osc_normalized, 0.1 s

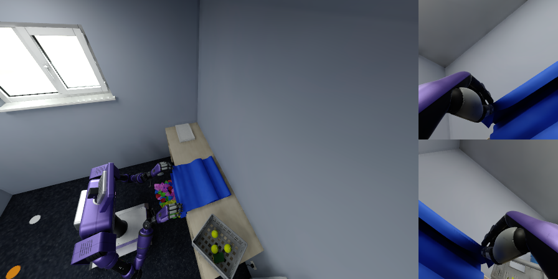R 788 -218 873, 95 0 -30, 30 0 95, 2, tips 27 72 218, 38 100 222, 7 101 219, -22 92 213, -48 95 191. L 788 271 871, 95 0 -30, -30 0 -95, 0, tips 27 -84 214, 37 -113 219, 7 -109 220, -22 -106 213, -48 -109 191. Camera 765 -797 2450, 31 64 -70, 93 -37 8

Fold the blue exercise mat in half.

[-0.003, -0.001, -0.001, 0.000, 0.000, 0.000, 1.00, 0.000, 0.000, 0.000, 0.000, 0.000, 0.000, 0.000, 0.000, 0.000, 0.000, 0.000, 0.000, 0.000, 0.000, 0.000, -0.002, -0.001, -0.002, 0.000, 0.000, 0.000, 1.00, 0.000, 0.000, 0.000, 0.000, 0.000, 0.000, 0.000, 0.000, 0.000, 0.000, 0.000, 0.000, 0.000, 0.000, 0.000]
